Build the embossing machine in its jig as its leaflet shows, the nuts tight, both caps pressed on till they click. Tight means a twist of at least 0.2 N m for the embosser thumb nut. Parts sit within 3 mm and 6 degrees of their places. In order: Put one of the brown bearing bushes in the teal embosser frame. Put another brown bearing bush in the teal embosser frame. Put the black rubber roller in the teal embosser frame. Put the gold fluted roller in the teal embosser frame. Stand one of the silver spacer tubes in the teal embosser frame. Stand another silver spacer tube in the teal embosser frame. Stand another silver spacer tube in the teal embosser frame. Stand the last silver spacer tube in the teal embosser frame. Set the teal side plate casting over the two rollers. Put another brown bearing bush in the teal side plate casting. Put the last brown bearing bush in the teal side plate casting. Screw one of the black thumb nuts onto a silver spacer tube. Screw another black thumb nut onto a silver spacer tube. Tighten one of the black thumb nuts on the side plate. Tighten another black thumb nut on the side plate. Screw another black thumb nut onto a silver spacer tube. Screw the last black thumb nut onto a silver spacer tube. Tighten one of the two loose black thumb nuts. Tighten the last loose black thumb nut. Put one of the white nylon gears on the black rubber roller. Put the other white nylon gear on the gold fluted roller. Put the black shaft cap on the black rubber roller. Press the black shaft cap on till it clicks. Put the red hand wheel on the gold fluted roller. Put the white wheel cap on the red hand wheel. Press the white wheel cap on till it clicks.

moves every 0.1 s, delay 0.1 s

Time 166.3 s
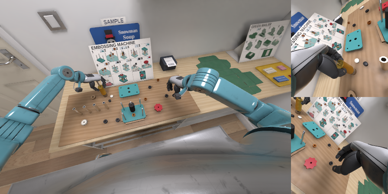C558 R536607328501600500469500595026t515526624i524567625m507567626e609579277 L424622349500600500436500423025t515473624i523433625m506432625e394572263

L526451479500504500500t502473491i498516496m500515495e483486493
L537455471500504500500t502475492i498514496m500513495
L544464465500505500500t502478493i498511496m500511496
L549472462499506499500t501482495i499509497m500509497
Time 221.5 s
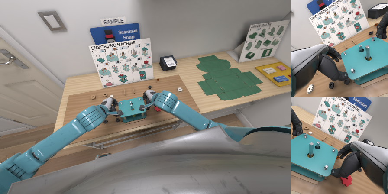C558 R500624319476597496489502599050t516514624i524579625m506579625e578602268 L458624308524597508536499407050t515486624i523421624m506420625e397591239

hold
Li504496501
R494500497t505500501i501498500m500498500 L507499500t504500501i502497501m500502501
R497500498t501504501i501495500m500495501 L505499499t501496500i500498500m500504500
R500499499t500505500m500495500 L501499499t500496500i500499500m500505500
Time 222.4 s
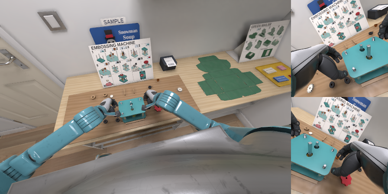C558 R503623320475597495488501599040t515520624i524578626m506572625e581601269 L456623307525596508535498406029t516472622i523427625m506429624e394589237

R499501500500500500500t500499500i500498500m500501500 L501501500500500500500t499515503i501495501m500493502
Rt499498501i500500501m500502501 L510512502t498525507m500488504
R497503489t500504499i500497499m500499500
Rt502520493i499488497m500490497
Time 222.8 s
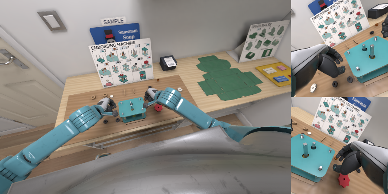C558 R503622321475597495487502599027t516528623i523570625m506569624e581601269 L456622307524597508535498406033t515475624i524428625m506427625e394589237

Rt502521493i499489497
Rt499487504i501505502m500505503
Rt498477507i501512503m500511504
Rt498478505
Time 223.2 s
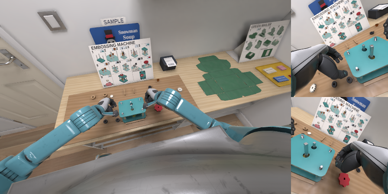C558 R503622320475597495487502599012t516537622i523564624m506565624e581601268 L456622307525597508535499406040t515481624i524426625m506426625e394589237

Rm500505500
hold
hold
R503500501 L497500499
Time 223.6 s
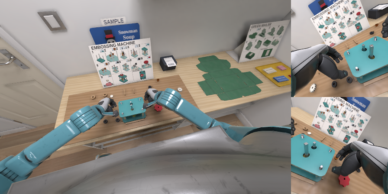C558 R503622320475597495487502599035t515522624i524572626m506572625e581601268 L456622307525597508535498406040t515481624i524426625m506426625e394589237

R507500502 L493500498
R510499502 L490499497
R511497504 L489498497
R510493511500499499500 L487497496500499501500
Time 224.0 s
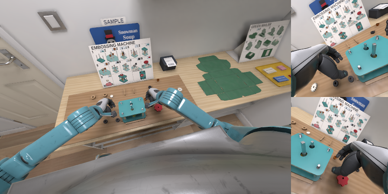C558 R506622321475597495487501599035t515522624i524572626m506572625e584600268 L453622306525597508535498406040t515481624i524426625m506426625e391587235

R509491521500497498500 L485499494499498504500
R510497537501493497500 L478513490498495510500
R513505550502490496500 L471530488498492514500e498501489
R516511557503488494500 L471537487498491515500e501503488
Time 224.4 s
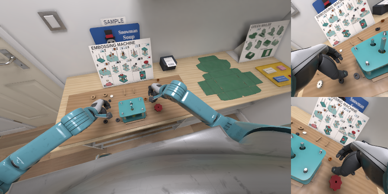C558 R510620332478597494480501598035t515522624i524572626m506572625e586596277 L445625303515599507540500408040t515481624i524426625m506426625e389586231

R517514558504486493500 L476535489498492513500e504505491
R517515558504485493500 L485528493498495509500
R516516558505484494500 L493522496499498505500
R516517559505485494500 L498512498
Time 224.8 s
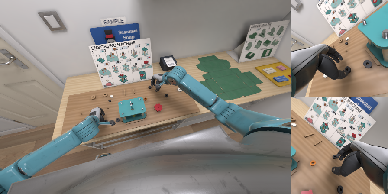C558 R517626356489599496461500592035t515522624i524572626m506572625e586588290 L435639299499600505548505412040t515481624i524426625m506426625e390588228

R516518557505486494500
R514518553505488495500
R512519546505490497500
R509519532503494498500
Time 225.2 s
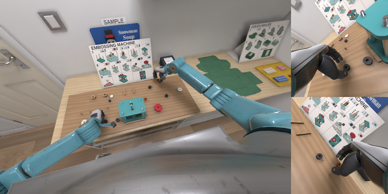C558 R524633379497600500444498583035t515522624i524572626m506572625e579582301 L435641299498600505548506412040t515481624i524426625m506426625e391589228

R505517518502497498500
R502511507
hold
hold
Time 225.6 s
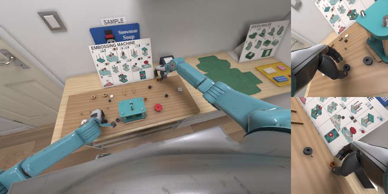C558 R526639386499600502441497581035t515522624i524572626m506572625e575581304 L435641299498600505548506412040t515481624i524426625m506426625e391589228

hold
hold
R499508501i500499500
R499516502t501507499i500496499m500497499
R499517501t500502500i500497500m500498500
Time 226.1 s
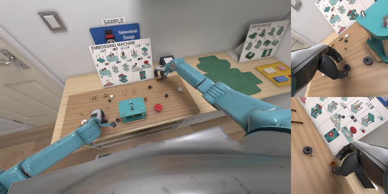C558 R526641387499600503441497581035t515522624i524572626m506572625e573581304 L435641299498600505548506412040t515481624i524426625m506426625e391589228

R500513500t500505500i500497500m500498500
Rt501513498i499493499m500494499
R501503500t500501500i500499500m500499500
Rt500496501i500502500
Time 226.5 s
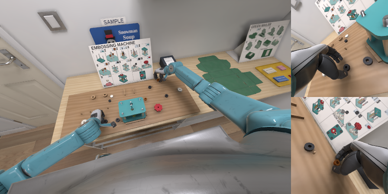C558 R526645387498600503441497581020t516532623i523565625m506567624e571582304 L435641299498600505548506412040t515481624i524426625m506426625e391589228

R500500500m500502501
hold
R500500500t500505500i500496500m500496500
R500501500
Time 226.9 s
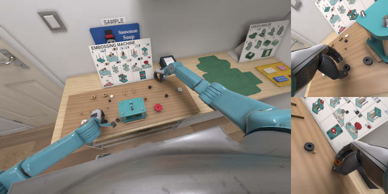C558 R526646387499600503441497581029t515525625i524569625m506569625e571582304 L435641299498600505548506412040t515481624i524426625m506426625e391589228

R499501500t500506500i500496500m500495500
Rt500504500i500496500m500496500
Ri500496500m500496500
Rt500505498i500498499m500498499
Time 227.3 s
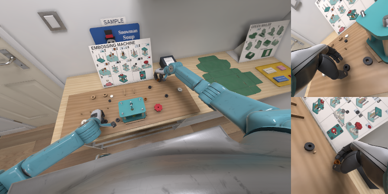C558 R525646387499600503441497581017t516531625i524563625m506564625e571582304 L435641299498600505548506412040t515481624i524426625m506426625e391589228

R499493498t501517494i499494498m500493497
R495479493500499500500t502527489i498490496m499489495
R489465483t502524491
R480457470500498500500i498489496m499487494 L500500500
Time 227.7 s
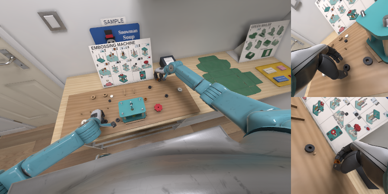C558 R524640385499600503440497580013t515535623i523562625m506563625e575582302 L435641299498600505548506412040t515481624i524426625m506426625e391589228

R474455462500497500500t503521492
R472454460499496501500t503520492m500488495
R472455460499495501500t502519493i499490497m500490496
R472455459499495500500t502518493e504495503
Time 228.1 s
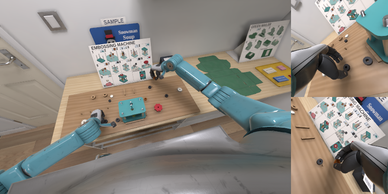C558 R514622370498600503437496578012t516535624i523562625m505562624e582582299 L435641299498600505548506412040t515481624i524426625m506426625e391589228

R471455458499495500500i499491497m500491496
R471454459499495500500t501517494
R471454459499495500500t501516494m500492497
R471454459499495500500
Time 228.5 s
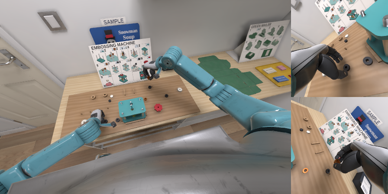C558 R502603353498600503432496573012t516535624i524562625m505562624e579580302 L435641299498600505548506412040t515481624i524426625m506426625e391589228

R471454459499495500500t501515495i498492498
R471453460499495500500
R471454460500495500500
R470455459500495500500
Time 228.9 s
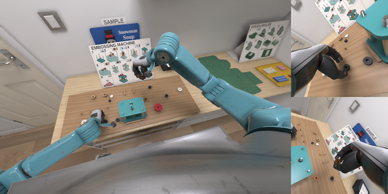C558 R491584336497600503427496569013t515535624i524562625m505562625e568576309 L435641299498600505548506412040t515481624i524426625m506426625e391589228

R472474462499496500500t501514495m501493497e471480516
R478505468499497500500t501513495i498493497e486494505
R486536478e501514491
R494555489t501513496
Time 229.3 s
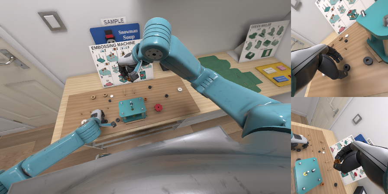C558 R480579322498600503424496565013t515534624i524562625m506562625e560574311 L435641299498600505548506412040t515481624i524426625m506426625e391589228

R499562497t502516495i499492498
R500562500t502519493i499491497m499491496e518530473
R500552500t502520493e513524476
R500537500t502518493
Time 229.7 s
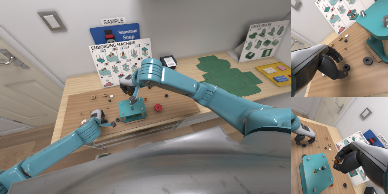C558 R479603320498600502424497565013t515534624i524562625m506562624e567585301 L435641299498600505548506412040t515481624i524426625m506426625e391589228

R500521500i498491497
R501510500
hold
R500500500
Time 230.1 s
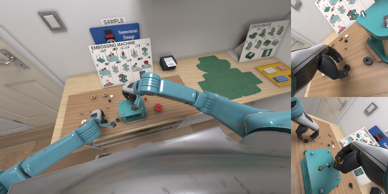C558 R479611320497600502424497565012t515535623i524562625m505562624e569587298 L435641299498600505548506412040t515481624i524426625m506426625e391589228

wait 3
R500500499
R499501497
R499502495
R499502495
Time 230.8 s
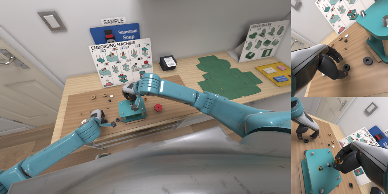C558 R479611319497600502424496565012t515535623i524562625m505562624e568588298 L435641299498600505548506412040t515481624i524426625m506426625e391589228

R499503496
R499503497
R499503499
R500503500
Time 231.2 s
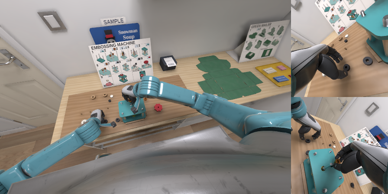C558 R479613318497600502424496565012t515535623i524562625m505562624e568589297 L435641299498600505548506412040t515481624i524426625m506426625e391589228

R500503500
R500503500
R500503500
hold
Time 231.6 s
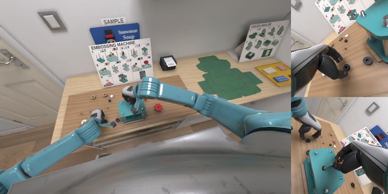C558 R479614318497600502424496565012t515535623i524562625m505562624e568589297 L435641299498600505548506412040t515481624i524426625m506426625e391589228

hold
hold
R500499500
R500497500
R500495500
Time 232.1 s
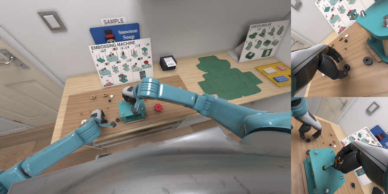C558 R479614318497600502424497565012t515535623i524562625m505562624e568589297 L435641299498600505548506412040t515481624i524426625m506426625e391589228

R499497499
hold
R500501499
R500502500
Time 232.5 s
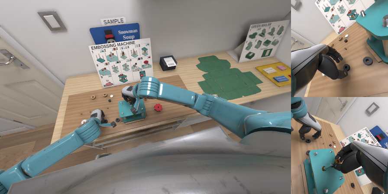C558 R478613317497600502424496565012t515535623i524562625m505562624e568589297 L435641299498600505548506412040t515481624i524426625m506426625e391589228

R500503500t502517494i498490496
R500503500
R500503500
R500504500
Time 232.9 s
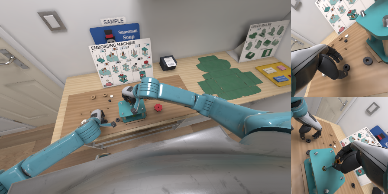C558 R478614317497600502424496565012t515535623i524562624m505562624e568589297 L435641299498600505548506412040t515481624i524426625m506426625e391589228

hold
hold
hold
R500508500
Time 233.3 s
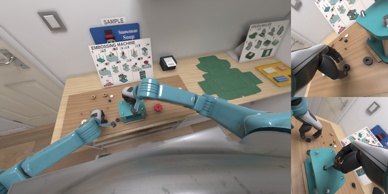C558 R478615317497600502424496565012t515534624i524561624m505562624e568589296 L435641299498600505548506412040t515481624i524426625m506426625e391589228

R500516499
R500514499
R499506499
R499502500
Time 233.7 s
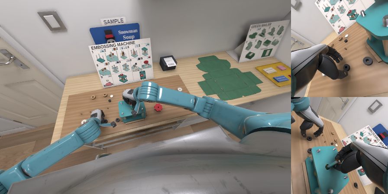C558 R478619317497600502424496565012t515534624i524561624m505562624e569591295 L435641299498600505548506412040t515481624i524426625m506426625e391589228

R500502501
R501501502t502519493i498490497m501491496
R502501501
R502502500
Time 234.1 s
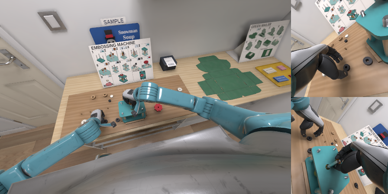C558 R478619317497600502424496565012t515534624i524562624m506562624e569591295 L435641299498600505548506412040t515481624i524426625m506426625e391589228

R501502498
R500502498
R499502498t502518494m499491497
R499502500
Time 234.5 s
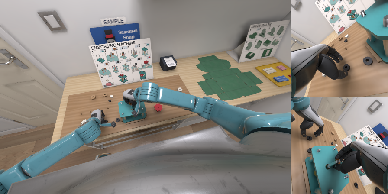C558 R478620317497600502424496565012t515534624i524562624m507562624e569591294 L435641299498600505548506412040t515481624i524426625m506426625e391589228

R500502500
R501502501
Rt503517494i498491497m500492497
hold
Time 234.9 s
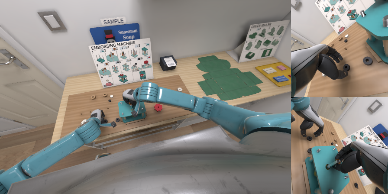C558 R478620317497600502424496565012t515534624i524561624m506562624e569591294 L435641299498600505548506412040t515481624i524426625m506426625e391589228

Rt503516495
R500502500500500499500
Rt502515495m500493497
Ri498492498
R501502500
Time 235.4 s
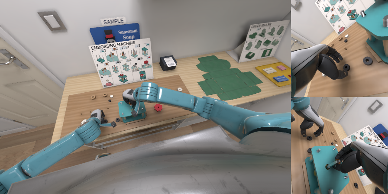C558 R478619317498600502424497565013t516534624i524562625m506562624e569591295 L435641299498600505548506412040t515481624i524426625m506426625e391589228

R501501501
R502500501
R502501502
R502501501
R501501500t502514495i498492497m500494497
Rm500494498
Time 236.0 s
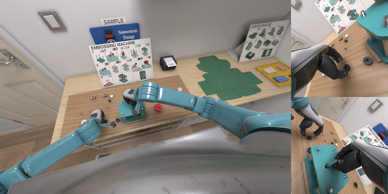C558 R479620318498600502424497565013t516534624i524562625m506562624e570591295 L435641299498600505548506412040t515481624i524426625m506426625e391589228

Rt501513496
R499500500t501514495
Rt501515495i499490497m500492497
hold
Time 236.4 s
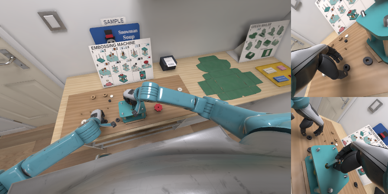C558 R479620318498600502424497565013t516534624i523562625m506562625e569591295 L435641299498600505548506412040t515481624i524426625m506426625e391589228

hold
Rt501508498i499496499m500496499
Rt500501500i499500500m499500500
Rt500499500i499501500m500501500
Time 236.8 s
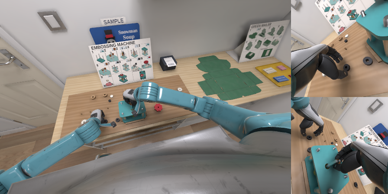C558 R479620318498600502424497565014t516534624i524562625m506562625e569591295 L435641299498600505548506412040t515481624i524426625m506426625e391589228

Rt500499500i500502500m500502500
Rt500498500i500502500m500502500
R501499501t500497500i500503500m500503500
R507492508t500489500i500509500m500509500
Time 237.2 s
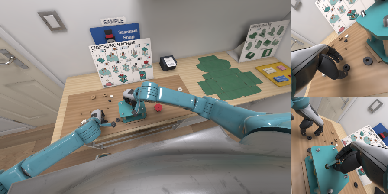C558 R479620318498600502424497565018t516532624i524565625m506565625e569591295 L435641299498600505548506412040t515481624i524426625m506426625e391589228

R515485517500499500500t500489500i500507500m500507500
R528486530500497500500t500493500i500504500
R539493540500496500500
R541512542500496500500
